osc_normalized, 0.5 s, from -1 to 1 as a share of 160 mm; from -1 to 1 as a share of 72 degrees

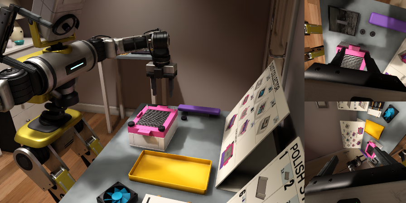R 213 -253 1218, 78 38 -51, -42 -29 -86, 110. L 381 156 941, 0 0 -100, 100 1 0, 58. Base. Camera 710 -734 1351, -35 83 -43, 93 36 -6

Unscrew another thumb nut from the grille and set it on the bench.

[0.326, 0.307, -0.171, -0.047, 0.227, 0.127, -1.00, 0.000, 0.000, 0.000, 0.000, 0.000, 0.000, -0.05, 0.000, 0.000, 0.000]
